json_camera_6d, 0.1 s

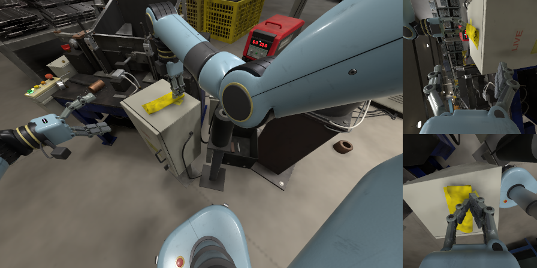R -97 -157 531, 0 58 82, 65 62 -44, 0. L -320 -69 433, 65 -48 59, -21 64 74, 103. Camera 1194, 0 -58 -82
{"right": {"position": [-0.097, -0.157, 0.531], "rotation": [0.762, -0.530, 0.373, 0.648, 0.621, -0.441], "gripper": 0.000}, "left": {"position": [-0.320, -0.069, 0.433], "rotation": [0.732, 0.605, -0.313, -0.207, 0.635, 0.744], "gripper": 0.103}}

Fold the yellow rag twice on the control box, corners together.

{"right": {"position": [-0.095, -0.152, 0.536], "rotation": [0.762, -0.529, 0.373, 0.648, 0.619, -0.444], "gripper": 0.000}, "left": {"position": [-0.320, -0.069, 0.433], "rotation": [0.732, 0.605, -0.313, -0.207, 0.636, 0.744], "gripper": 0.104}}
